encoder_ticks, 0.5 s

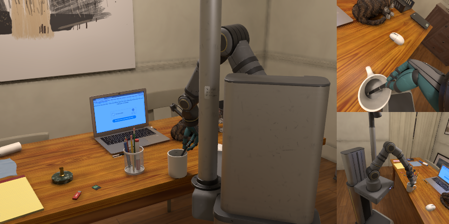R joints -61 29 -8 115 -21 29 115, 326 318 118, -19 39 -90, 72 -56 -40, 1, tips 13 32 104, 17 44 105, 4 47 106. Torso joints 573. Camera -903 6 658, 91 28 -30, 29 -96 -2
1354,2374,1952,3362,1811,2378,3358,1,13,32,104,17,44,105,4,47,106,573

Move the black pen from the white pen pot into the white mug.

1353,2375,1951,3365,1810,2374,3359,2,13,31,104,17,46,105,4,48,106,573
